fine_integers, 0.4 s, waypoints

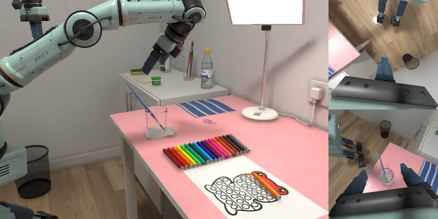R 291 -511 264, 21 64 -74, 98 -13 17, 94. L 295 -28 334, 0 0 -100, 0 100 0, 0. Camera -572 -891 425, 88 36 -32, 37 -93 -3
29120,-51102,26397,-19324,-18094,-9034,9352,29530,-2761,33368,2,31412,2,0

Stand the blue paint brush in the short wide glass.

29140,-51104,26562,-19317,-18106,-9067,9352,29528,-2738,33374,1,31414,5,0
